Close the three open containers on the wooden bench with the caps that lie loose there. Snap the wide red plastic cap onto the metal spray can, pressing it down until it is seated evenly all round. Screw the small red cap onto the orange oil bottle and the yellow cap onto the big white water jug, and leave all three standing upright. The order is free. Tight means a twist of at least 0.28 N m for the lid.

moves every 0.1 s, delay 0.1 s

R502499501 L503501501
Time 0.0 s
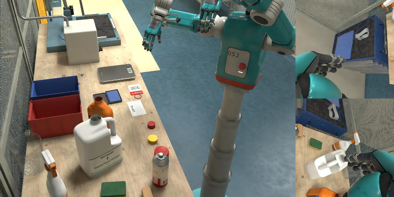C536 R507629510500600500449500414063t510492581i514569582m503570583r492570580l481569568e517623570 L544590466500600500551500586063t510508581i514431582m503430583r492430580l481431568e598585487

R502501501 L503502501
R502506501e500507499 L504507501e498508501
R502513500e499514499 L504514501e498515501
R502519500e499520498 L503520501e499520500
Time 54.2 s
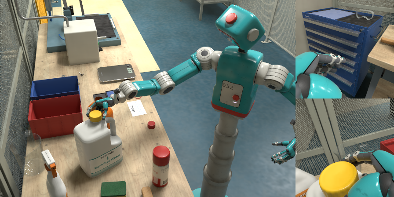C536 R452681467480542412403500523055t510499582i515563583m504563583r493527543l486526539e518680526 L619704444423557530536500593063t510508581i514430582m503430583r492430580l481431568e674695498

R498499503499480500500
R500498502500486501500
R502498501500493501500
hold
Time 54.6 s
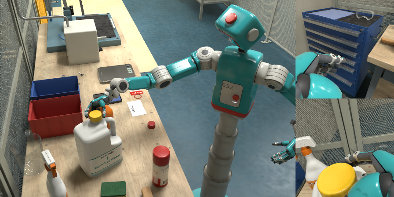C536 R451681467498541409400500502055t510499582i515563583m504563583r493527544l486526539e516674526 L619704444423557530536500593063t510508581i514430582m503430583r492430580l481431568e674695498

hold
hold
Rt500505500i500497500m500495500
hold
Rm500495500
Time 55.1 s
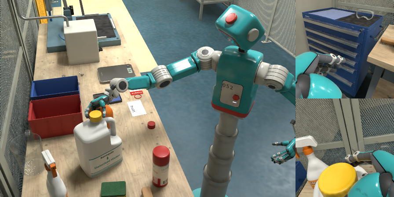C536 R451681467498541409400500502049t510502582i515561583m504560583r493527544l486526539e516674526 L619704444423557530536500593063t510508581i514430582m503430583r492430580l481431568e674695498

Rt500504500i500497500m500495500
Rt500505500m500495500
Rt499500500i500497500m501500500
R502499502500504500500i501497500
R503500502500510500500
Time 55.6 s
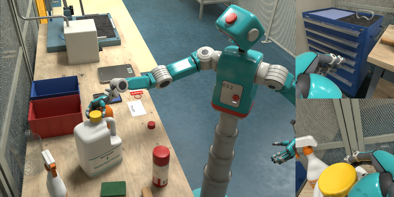C536 R451681467497541409400500504045t510503582i515558583m504558583r493527544l486526539e516675527 L619704444423557530536500593063t510508581i514430582m503430583r492430580l481431568e674695498

R504500501500517500500i500497500
R505500500500523500500t501516499i499494500m499492499r500500499l500500499e505512498
R505499500500526500500t503532493i498486498m499484496r500500498l500500498
R505499501499528500500t505542484i498478496m499478493l501500498
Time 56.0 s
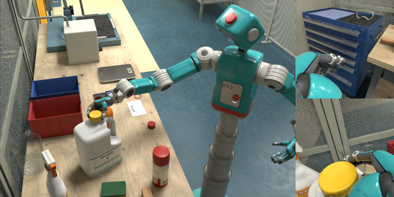C536 R451682467470542415406500533042t510506582i516557583m504558583r493527543l486526539e518681526 L619704444423557530536500593063t510508581i514430582m503430583r492430580l481431568e674694498

R505499501499528500500m499478493r500500498
R505498501500528500500t504540483i498476494m499476492r500500498l501500498
R505498501500526500500t504539483
R504498501500522500500m499475492r500500498
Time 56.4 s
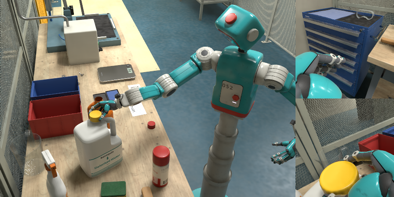C536 R451682467439542433426500567040t510507582i516556583m505557583r494527540l486526536e522679516 L618704444423557530536500593063t510508581i514430582m503430583r492430580l481431568e674695499

R504498501500514501500l500500498
R504498502500506501500
R504498502500502500500
Ri498477495m498477492r500500498l500501499
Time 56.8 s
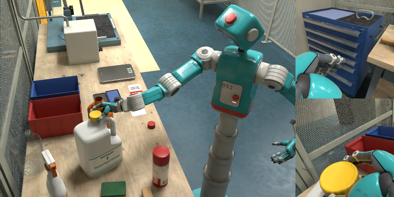C536 R451682467430541441436500577039t509507582i516556583m506557583r494527539l486526535e524675512 L618704444423557530536500593063t510508581i514430582m503430583r492430580l481431568e674695499

hold
hold
R504498503t502522495i499488498m499487497
R505498503t501500500i500499500m501500500r500500501l500499500
Rt500498500i500502500m501502500
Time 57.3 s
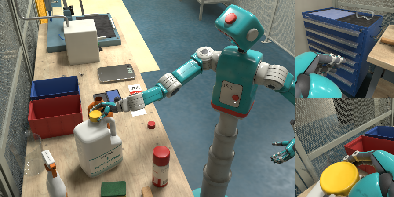C536 R451681467430541441436500577041t509506582i516557583m505558583r494527538l486526534e524675512 L618704444423557530536500593063t510508581i514430582m503430583r492430580l481431568e674695499

Rt500496500i500504500m501504500
Rt500488499i500509500m500509500r500500501l500500501
Rt501491499i500509499m499509499r500500502l500500503
Rt501496500i499505500m499504500r500500502
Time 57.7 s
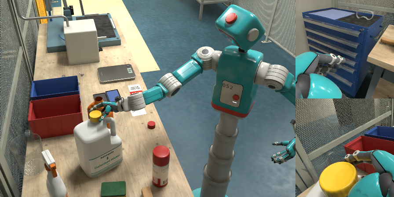C536 R452681467430541441436500577059t509497582i516566583m505566583r494527539l486526535e524675512 L619704444423557530536500593063t510508581i514430582m503430583r492430580l481431568e674695499

Ri499497500m499497500r500500502
R500500502500496500500t500502501r500500502l500501502
R500500503500490500500t500502500
R499500505500483499500r500499502l500500502
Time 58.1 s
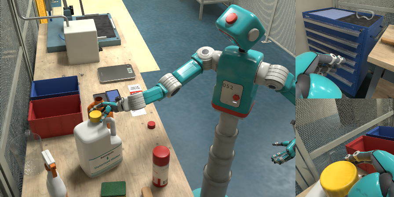C536 R452681467434541437431499572056t510498582i515563583m504564583r494527542l486526538e523678514 L619704444423557530536500593063t510508581i514430582m503430583r492430580l481431568e674694498

R499500505500477499500t500501500r500500501
R499499504500473500500r500499501
R498499504500472500500r500500501
R498499503500472500500
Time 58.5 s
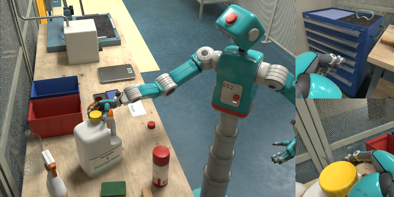C536 R452681467462542418409500542055t510499582i515563583m504563583r494526543l486526539e520682524 L619704444423557530536500593063t510508581i514430582m503430583r492430580l481431568e674694498

R499499502499472500500
R499499502499475500500
R499499502499480500500
R500498502500486500500
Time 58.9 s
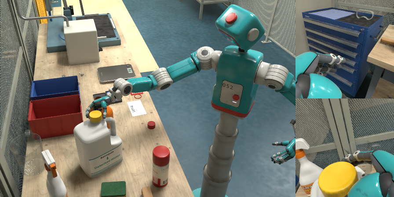C536 R451681467493541409400500508055t510499582i515563583m504563583r494527544l486526539e516676527 L619704444423557530536500593063t510508581i514430582m503430583r492430580l481431568e674694498

R502498501500493500500
hold
hold
hold
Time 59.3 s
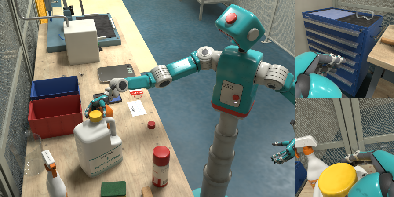C536 R451681467499541409400500502055t510499582i515563583m504563583r494527544l486526539e516674527 L619704444423557530536500593063t510508581i514430582m503430583r492430580l481431568e674694498

Rt500505500i500496500m500496500
hold
Rt500505500i500496500m500496500
Rt500505500i500496500m500495500
Rt500505500i500496500m500495500
Rt499500500i500496500m500500499
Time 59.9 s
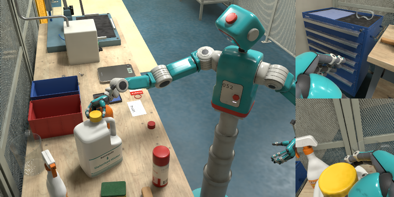C536 R451681467499541409400500502044t510504582i515558583m504558583r494527544l486526539e516674527 L619704444423557530536500593063t510508581i514430582m503430583r492430580l481431568e674694498

R502500502500504500500t500509500m500496499
R503500502500510500500t502526495i499489499m500488497r500500498l501500499
R504500501500517500500t504540486i499481497m499480495l501500498
R504499501500523500500t504541483i498478496m499478494
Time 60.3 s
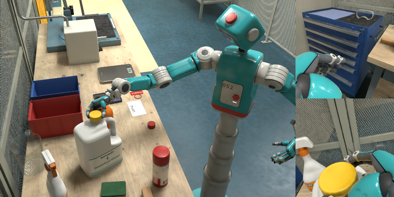C536 R451681467486542410401500515041t510507582i516557583m504558582r494527542l486526538e516678528 L619704444423557530536500593063t510508581i514430582m503430583r492430580l481431568e674694498

R504499501500526500500t504541482i498476495m499476493r500500498e506509490
R504499500500528500500l500500498
R504499500499529501500r500500498
R504499500499528501500r500500498
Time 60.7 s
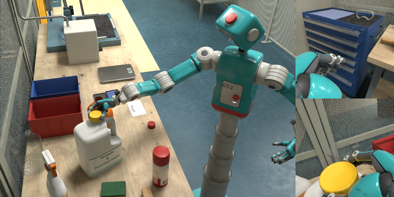C536 R452681467452542423415500552040t510508582i516556583m504558582r494527540l486526536e520681522 L619704444423557530536500593063t510508581i514430582m503430583r492430580l481431568e674695498

R504499500500525500500
R504499500500521500500
R504499501500515500500r500500498l500501499
hold
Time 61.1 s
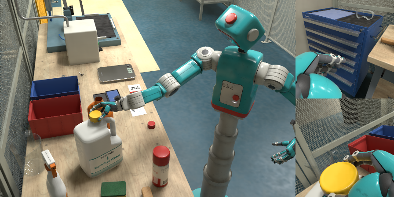C536 R452681467431541440435500576040t510508582i516556583m504558582r494527539l486526535e524675512 L619704444423557530536500593063t510508581i514430582m503430583r492430580l481431568e674695499

hold
R503499502500500500500
hold
hold
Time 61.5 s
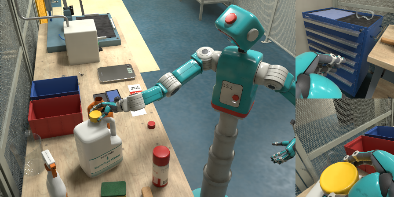C536 R451681467430541442436500577040t510508582i516556583m504558582r494527538l486527534e524675512 L619704444423557530536500593063t510508581i514430582m503430583r492430580l481431568e674695499

Rt502523495i499488499m500487498
R504498502t499500500i500499500m500499500
Rt500498500i500502500m500502500
Rt500496499i500504500m500504500
Rt501487498i500509500m500509500r500500501l500500501
R503499503t500490499m500510500r500501503l500499502
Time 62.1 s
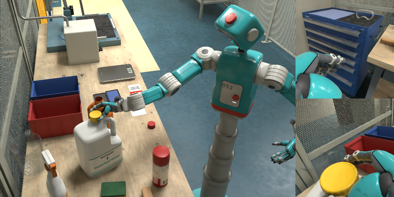C536 R452681467430541441436500577047t510504582i516561583m504562583r494527538l486527534e524675512 L619704444423557530536500593063t510508581i514430582m503430583r492430580l481431568e674695499

R502500503t500495500m500505500r500500503l500499503
Rt500501501i499498500m500497500
R501500502500496500500t500503501i500496500m500494500l500500502
R500500503500490500500i500496500r500500501l500500502
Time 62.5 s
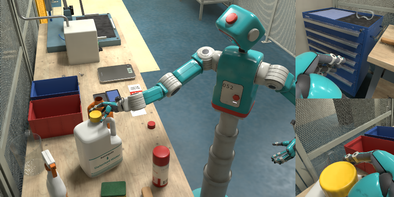C536 R452681467431541441435500576059t510497582i516565583m504567583r494527541l486526537e524676513 L619704444423557530536500593063t510508581i514430582m503430583r492430580l481431568e674695498

R499500504500483500500
R499499505500477500500r500500501
R499499504500473500500r500500501
R498499503500472500500r500500502
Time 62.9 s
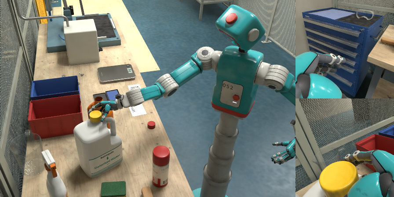C536 R452681467449542425417500556055t510499582i516563583m504563583r494527542l486526539e520682522 L619704444423557530536500593063t510508581i514430582m503430583r492430580l481431568e674695498

R498500503500472499500
R499500502499472499500
R499499502499475500500
R499498503500480500500
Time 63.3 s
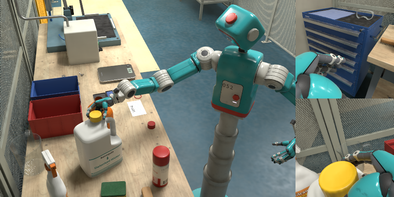C536 R452682467484542411402500518054t510499582i516563583m504563583r494527543l486526539e516678528 L619704444423557530536500593063t510508581i514430582m503430583r492430580l481431568e674695498

R500498502500486500500
hold
hold
hold
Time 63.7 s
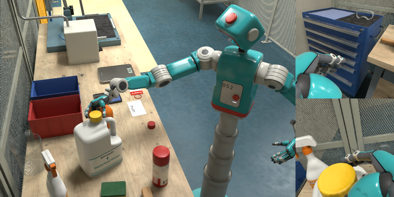C536 R451681467498542409400500502054t510499582i516563583m504563583r494527543l486526539e516674527 L619704444423557530536500593063t510508581i514430582m503430583r492430580l481431568e674695498

hold
Rt500504500i500496500m500495500
hold
Rt500504500m500495500
Rt500504500i500496500m500495500
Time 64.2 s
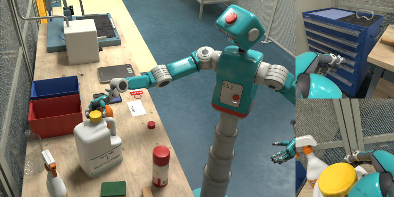C536 R451681467498542409400500502045t510503582i516558583m504558583r494527543l486526539e516674527 L619704444423557530536500593063t510508581i514430582m503430583r492430580l481431568e674695498

Rt500504500m500495500
Rt500504500i500496500m501500500
R502499502500503500500t500507500i499498500m500497500
R503500501500510500500t501524496i499490499m500488497r500500499l500500499
R504500501500517500500t503538488i498482497m499480494r500500498l501500498e501511505
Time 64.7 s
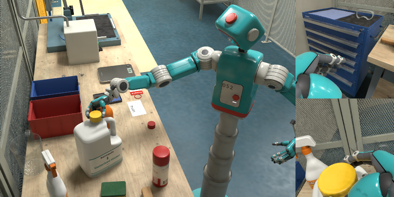C536 R451681467493542409400501508042t510505582i516557583m504557583r494527543l486526539e516676528 L619704444423557530536500593063t510508581i514430582m503430583r492430580l481431568e674695498

R505500500500523500500t504541484i498479496m499478493
R505499500499526500500t504541482i498477494m499476492r500500498
R504499500499528501500m500476492l500500498
R504499500499529501500r499500498
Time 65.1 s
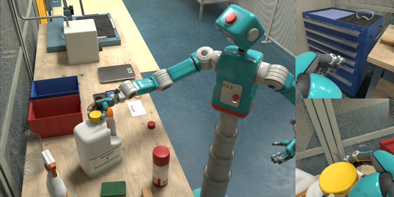C536 R451681467461542418410500543040t510506582i516556583m503557582r494527541l486526537e518680525 L618704444423557530536500593063t510508581i514430582m503430583r492430580l481431568e674695498

R505500500500528500500i498478495
R505499500500525500500
R505499500500521500500r500500498l500501499
R504499500499515500500
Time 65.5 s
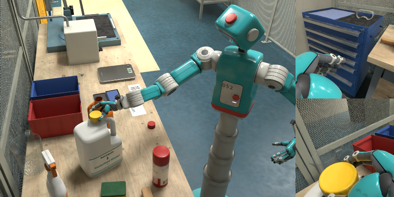C536 R451682467434541437431499572040t510506582i516556583m504557582r493526539l486526535e523677515 L619704444423557530536500593063t510508581i514430582m503430583r492430580l481431568e674695499

hold
R504499501
hold
hold
Rt502523496i499488499m500487498
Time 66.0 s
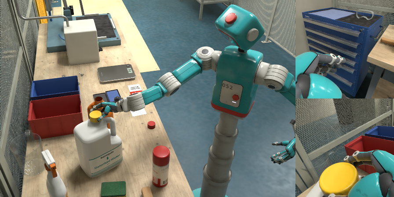C536 R451681467430541441435500576041t510506582i515556583m504557583r493526538l486527535e524675512 L619704444423557530536500593063t510508581i514430582m503430583r492430580l481431568e674695499

Rt499500500i500500501m500499500
R504499501t500498500i500502500m500502500
Rt500496500i500504500m500504500
Rt501488499i500508500m500509500r500500501l500500501
Rt500491499i500508500m500510500r500500502l500500502
Rt500496500m500506500r500499502
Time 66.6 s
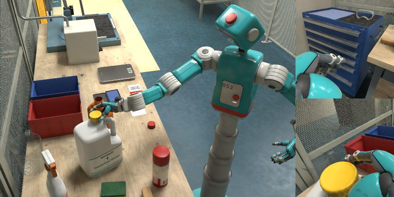C536 R452681467430541441435500576056t510498582i516564583m504564583r493526539l486527535e524675512 L619704444423557530536500593063t510508581i514430582m503430583r492430580l481431568e674695498

Rt500501500i500498500m500498500r500501503
Rt500503501m500494500r500501503l500500501
Rt500502500i500496500r500500502l500500501
Rr500500502l501499502
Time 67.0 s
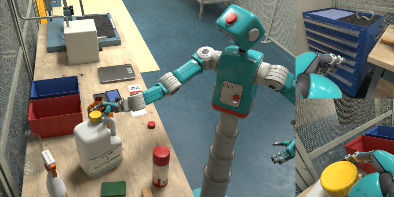C536 R452681467430541441435500576057t510498582i516564583m504564583r494527542l486527537e524675512 L619704444423557530536500593063t510508581i514430582m503430583r492430580l481431568e674695498

hold
R501499503500497500500l500500501
R501500503500490500500l500500501
R500500504500483500500
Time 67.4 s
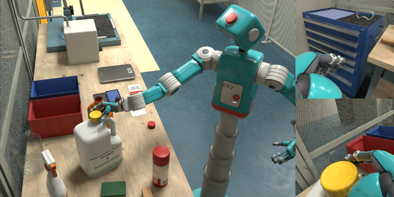C536 R452682467434541437431500572054t510499582i516563583m504563583r494527544l486526539e523677515 L619704444423557530536500593063t510508581i514430582m503430583r492430580l481431568e674695498

R499500505500477500500
R498499504500473500500
R498499503500472500500
R499499503500472500500
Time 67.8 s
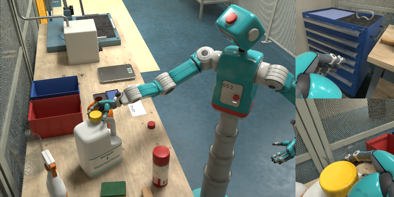C536 R452682467462542417409500542054t510499582i516563583m504563583r494527543l486526539e519681525 L619704444423557530536500593063t510508581i514430582m503430583r492430580l481431568e674695498

R499500502500472499500
R499499502500475499500
R499499502499480500500
R500499502499486501500
